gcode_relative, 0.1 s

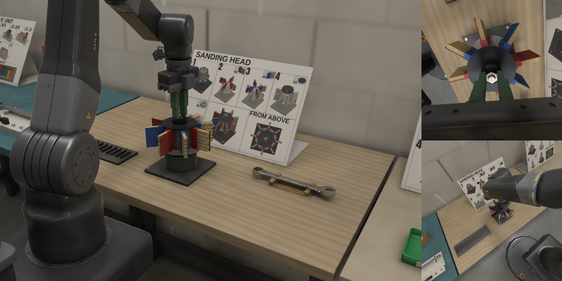R 509 24 175, 0 0 -100, 98 -22 0, 18. Base. Camera -416 -582 603, 79 44 -42, 49 -87 1

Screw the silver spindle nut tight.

G91 G1 X0.0 Y0.0 Z0.0 A-0.2 B0.1 C-10.7 S0.0
